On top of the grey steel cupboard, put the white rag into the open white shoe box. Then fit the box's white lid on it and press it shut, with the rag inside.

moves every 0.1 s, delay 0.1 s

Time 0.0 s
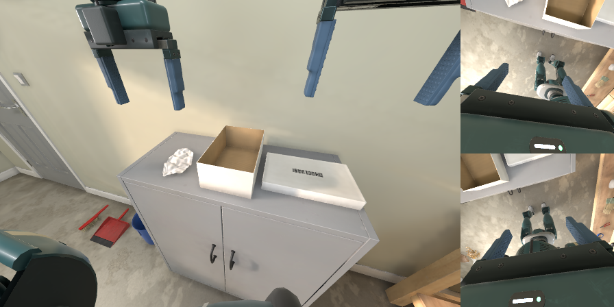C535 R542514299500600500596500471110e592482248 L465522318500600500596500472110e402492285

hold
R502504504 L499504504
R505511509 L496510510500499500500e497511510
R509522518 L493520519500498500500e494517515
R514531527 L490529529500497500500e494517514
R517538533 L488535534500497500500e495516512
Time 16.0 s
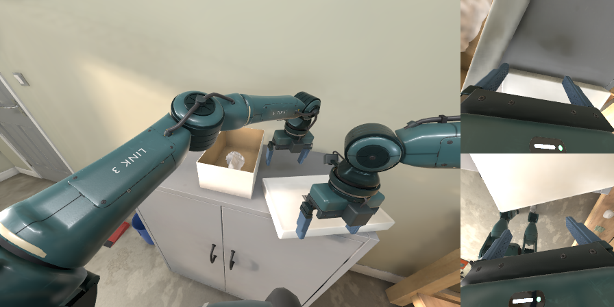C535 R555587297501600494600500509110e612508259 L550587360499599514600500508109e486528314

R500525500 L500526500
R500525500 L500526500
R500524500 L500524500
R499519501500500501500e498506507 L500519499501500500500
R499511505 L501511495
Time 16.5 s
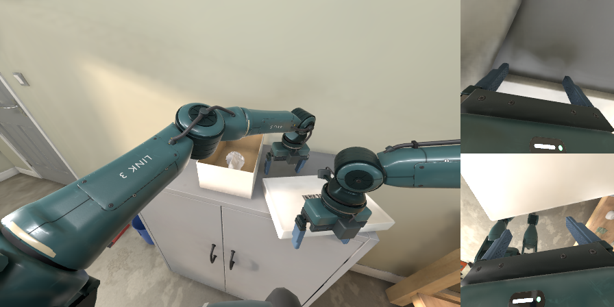C535 R555598297501600494600499509110e612514263 L550598360499599514600500508109e486534315

R499503510 L501503491e499494501
R499500512 L501500489e499490500
R499500510 L501500489e497493501
R499500506 L500500493
hold
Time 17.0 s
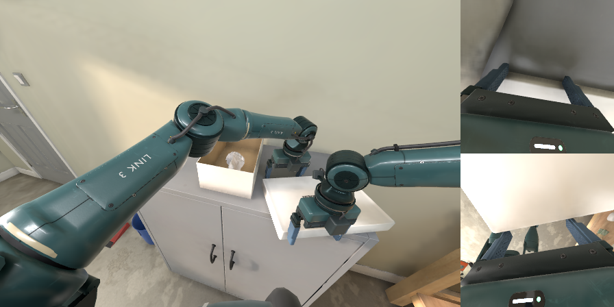C535 R555603301500600493600500508110e610515266 L550602355499599515600500509109e485532316

hold
hold
R500499505 L502500495
R500498508 L502499492
R500489508501500500500 L502490492
R500477508 L503479491
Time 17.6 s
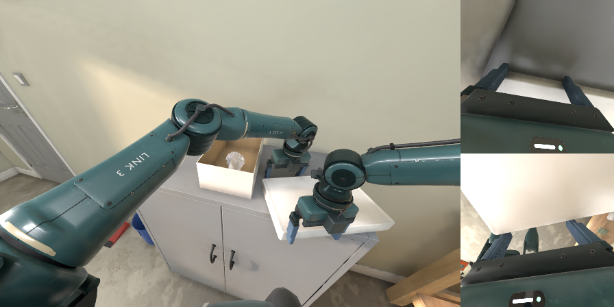C535 R555603301501600492600500509110e610515267 L550602356499599516600499510109e484531316

R500462507 L503466491
R500453507 L503457490
R501447507e499478484 L503451491497501500500
R500446507502500500500e497477485 L502450491496501500500
R498449509502497500500e494481490 L495452492496499500500
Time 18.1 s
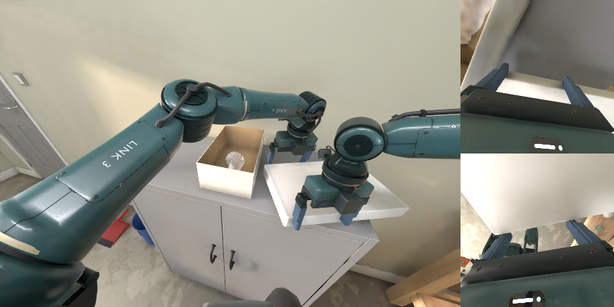C535 R555584302501600491600500509110e610508261 L550583356499599516600500510109e483522314

R494456512502494500500e491485497 L486459494496495500500
R489473518502489500500 L473477498496490500500
R485488523502485500500 L462492501495486499500
R483497526503482501500 L457500502495484499500
R482498527503482501500 L458501501496483499500e461489507
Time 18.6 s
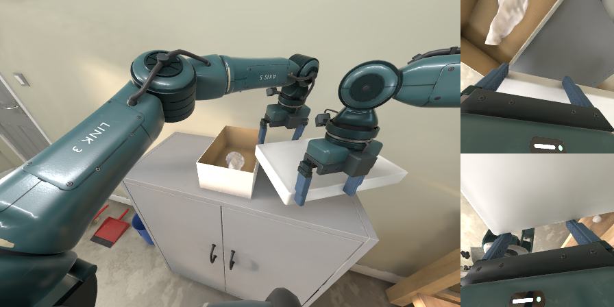C535 R551567306502600491597500524110e605502262 L538566358497599513597500525109e473513315

R482498527502482501500 L460501499497483499500
R482498528502481501500 L461500499497483498500
R481499531503481502500 L463500499497482498500
R481498532503481502500e478505518 L465501499497482498500
R480498532502481502500e475505519 L468500499498482498500
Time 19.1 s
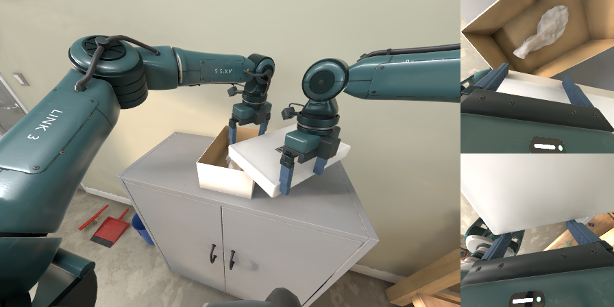C535 R544567317505600492584500555110e596506272 L513566362494599509583500556109e453509318

R479498533502481502500e474507519 L469499499498482498500
R478499534502481502500e473509519 L471500499498482498500
R477500535502481503500e471511519 L473500499498482498500
R476500536502480503500e468512518 L475501500499482498500
R475501537502480503500 L476502500499482497500
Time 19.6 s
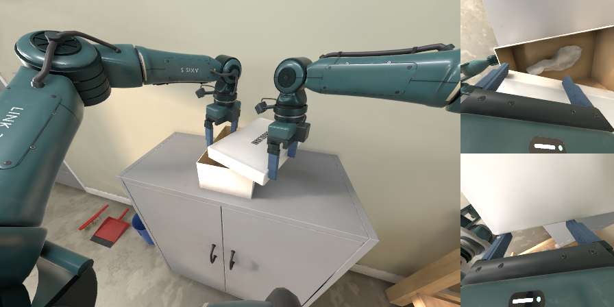C535 R537567333508600494561500579110e583510281 L492567365492600505560501580109e438508317

R474502537502481503500 L478502501500482497500
R474503536502482503500 L482501501500483497500e486497495
R476503529501485503500 L488501501500486498500
R479502522501489503500 L495500500500490498500
R483501512501493503500 L502499499500495497500
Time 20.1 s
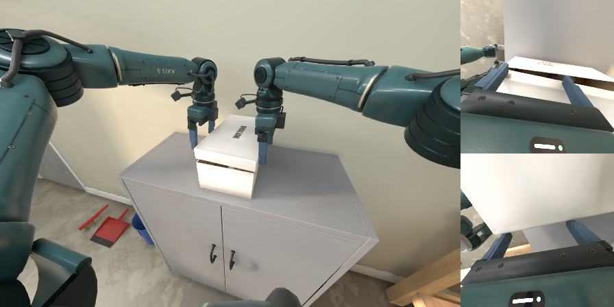C535 R529568350509600496534500594110e565518289 L477568368491600502533501595109e428508314

hold
hold
R489500500501499502500
hold
hold
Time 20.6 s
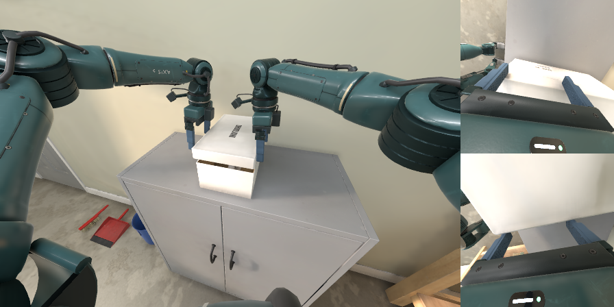C535 R528568353509600497529500596110e560520290 L474569369491600502528500596109e427508314

hold
R492507497503499505500 L514501493502500500500
R495514494505499507500 L516504491504500502500e503500501
R495513495504499506500 L516506492e502504503
R491508498 L512506495e501506503
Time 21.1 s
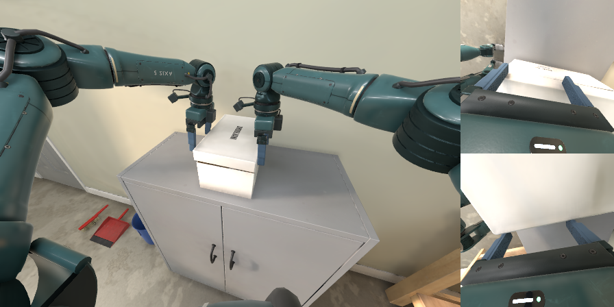C535 R529572352506600500529498596110e567519290 L476570367488599505528498596109e427508314

R488504500 L509504497e501504502
R488502501 L509502498
R487500505 L508500502
R484499508 L505500506
R484499507 L505501504
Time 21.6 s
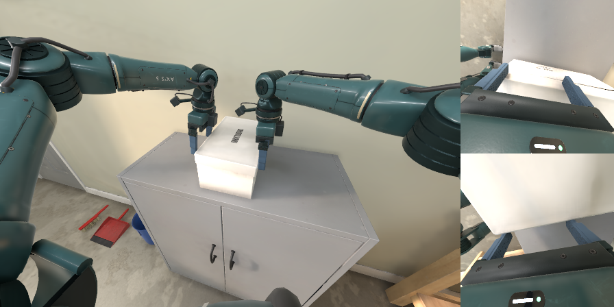C535 R529574352505600501529497596110e568521290 L476572367488599506528498596109e426510315

R487500503 L508501500
R490500500499499501500 L511502497499500496500
R490500499498499500500 L511504497497500496500
R488501500498499500500 L509507498497501495500
R488502500499499500500 L509508498497500495500
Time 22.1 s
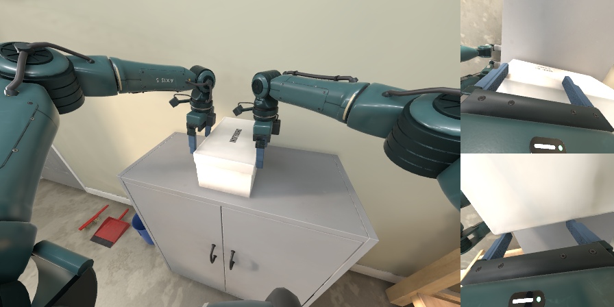C535 R528575354507600499529499596110e563522291 L475573369489599504528499596109e426512316

R488501500500499501500 L509507497
L509506497
hold
hold
R489500501501498506500 L509500497501500502500
R488500501502499508500 L509495497502500504500
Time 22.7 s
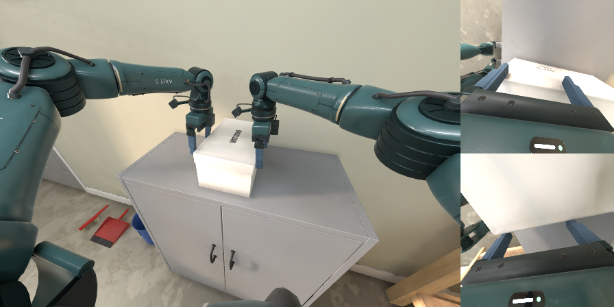C535 R528575354509600497529500596110e561523291 L475574369492600502528500596109e426513316

R488499500502499507500 L509494498501500503500
R487498500 L508496498
R486498500 L507500498
R486499501500499501500 L507502498499500496500
R488499500500499500500 L509504497499500495500
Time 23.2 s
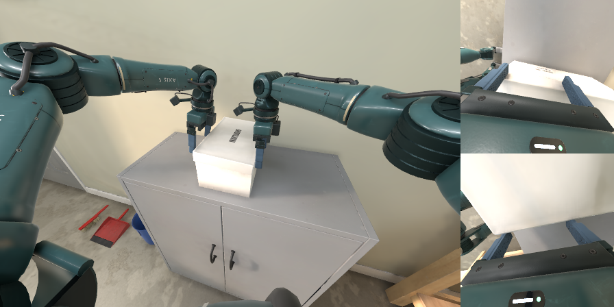C535 R527575355503600499529500596110e564523291 L474573369486599504528500596109e428511316

R488500500500499500500 L509504497499500495500
R489500500500499500500 L510505497499500495500
R489500500499499499500 L510504498499500495500
L510502498
hold
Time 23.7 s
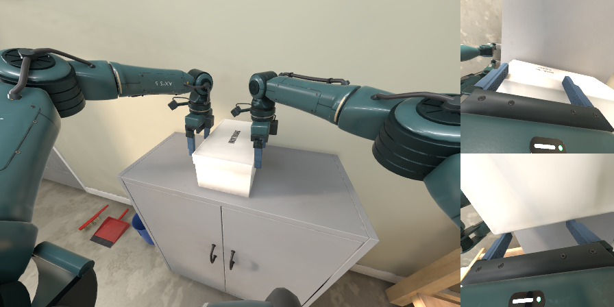C535 R527575355507600498529500596110e560523291 L474575369490600502528500596109e425513316

hold
R489506499 L510505497
R489511499e497502501 L510511497500501497500
R489514500 L510514497
R490512500 L509512498
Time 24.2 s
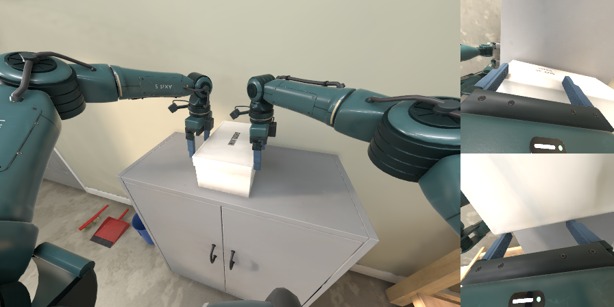C535 R527578355509600497529500596110e560524292 L473578369492600502528501596109e425515317

R497507497 L502506499
R506499494 L496498502
R518490490500499501500 L494483503500500499500
R528482487 L499471503
R529476478e539477485 L520473507499500499500e521490502
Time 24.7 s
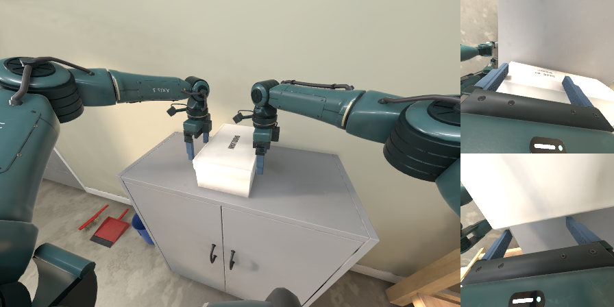C535 R529580353507600497528500596110e567523291 L472580370494600502528500596109e423515316

R528472469 L539485512499500498500e538496509
R527471466 L550495515499500497500e548503512
R524472466 L552499516500500497500
R519477472 L549501516500500497500
R514483479 L543504513500500497500
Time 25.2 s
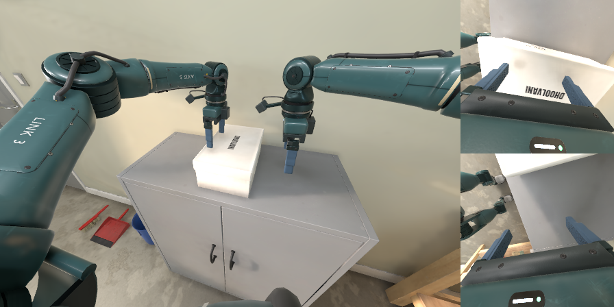C535 R544565337507600498528500596110e588511280 L491571376497600500528501596109e442515320

R507491489 L528510509
L514516505
R499500500 L504519503
L500519501
L499512500
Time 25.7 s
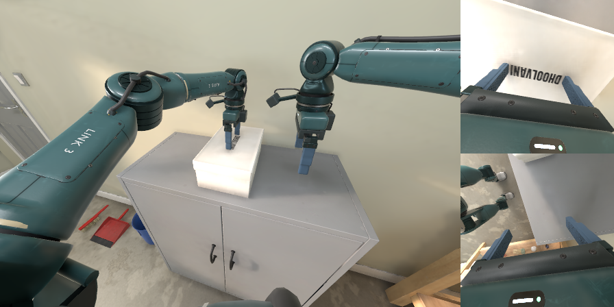C535 R548561332507600497528501596110e593509276 L504576381500600500528500596109e457522322

hold
hold
hold
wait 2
R500500502
R500500503
